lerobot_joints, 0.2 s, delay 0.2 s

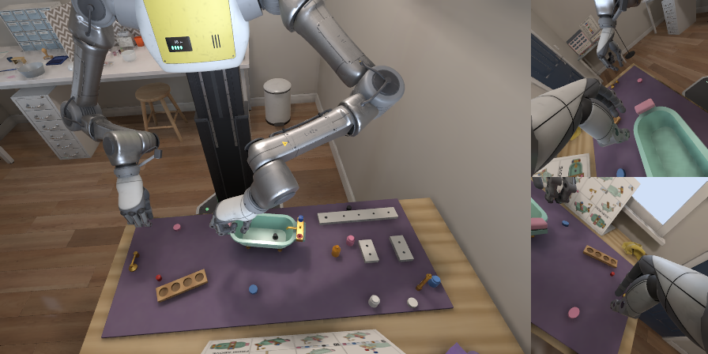R joints 1 36 -46 126 -4 -74 53, 448 -191 121, 0 0 -100, 100 9 0, 2, tips 16 37 134, 17 63 135, 7 47 80, -11 44 71. L joints 45 45 -64 106 83 -52 -38, 527 71 156, -2 -5 -100, 10 99 -5, 32, tips 15 -27 134, 26 -74 136, 7 -75 136, -11 -43 71. Torso joints 895. Base. Camera 947 163 780, -69 1 -72, 6 100 -5
{"right_j1.pos": 0.5, "right_j2.pos": 36.3, "right_j3.pos": -46.0, "right_j4.pos": 125.6, "right_j5.pos": -4.0, "right_j6.pos": -73.6, "right_j7.pos": 52.5, "right_grip.pos": 2, "right_thumb_x.pos": 16.3, "right_thumb_y.pos": 37.0, "right_thumb_z.pos": 134.4, "right_index_x.pos": 17.0, "right_index_y.pos": 63.4, "right_index_z.pos": 135.1, "right_middle_x.pos": 6.8, "right_middle_y.pos": 47.2, "right_middle_z.pos": 80.3, "right_ring_x.pos": -10.5, "right_ring_y.pos": 43.6, "right_ring_z.pos": 71.3, "left_j1.pos": 45.1, "left_j2.pos": 44.6, "left_j3.pos": -64.4, "left_j4.pos": 106.5, "left_j5.pos": 83.4, "left_j6.pos": -51.6, "left_j7.pos": -38.4, "left_grip.pos": 31, "left_thumb_x.pos": 14.6, "left_thumb_y.pos": -26.9, "left_thumb_z.pos": 134.4, "left_index_x.pos": 26.1, "left_index_y.pos": -74.4, "left_index_z.pos": 135.8, "left_middle_x.pos": 6.8, "left_middle_y.pos": -75.1, "left_middle_z.pos": 135.5, "left_ring_x.pos": -10.8, "left_ring_y.pos": -43.3, "left_ring_z.pos": 71.4, "t1.pos": 895.0, "forward.pos": 0.0, "left.pos": 0.0, "turn_left.pos": 0.0}

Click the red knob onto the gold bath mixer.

{"right_j1.pos": 0.5, "right_j2.pos": 36.2, "right_j3.pos": -46.0, "right_j4.pos": 125.6, "right_j5.pos": -4.1, "right_j6.pos": -73.7, "right_j7.pos": 52.6, "right_grip.pos": 2, "right_thumb_x.pos": 16.6, "right_thumb_y.pos": 37.5, "right_thumb_z.pos": 134.5, "right_index_x.pos": 16.8, "right_index_y.pos": 63.8, "right_index_z.pos": 135.1, "right_middle_x.pos": 6.8, "right_middle_y.pos": 47.2, "right_middle_z.pos": 80.2, "right_ring_x.pos": -10.5, "right_ring_y.pos": 44.1, "right_ring_z.pos": 71.4, "left_j1.pos": 48.8, "left_j2.pos": 32.1, "left_j3.pos": -67.3, "left_j4.pos": 97.3, "left_j5.pos": 76.8, "left_j6.pos": -50.0, "left_j7.pos": -31.6, "left_grip.pos": 31, "left_thumb_x.pos": 14.3, "left_thumb_y.pos": -27.0, "left_thumb_z.pos": 134.4, "left_index_x.pos": 26.1, "left_index_y.pos": -74.4, "left_index_z.pos": 135.8, "left_middle_x.pos": 6.7, "left_middle_y.pos": -75.8, "left_middle_z.pos": 135.6, "left_ring_x.pos": -10.8, "left_ring_y.pos": -43.3, "left_ring_z.pos": 71.5, "t1.pos": 895.0, "forward.pos": 0.1, "left.pos": -0.1, "turn_left.pos": 0.0}
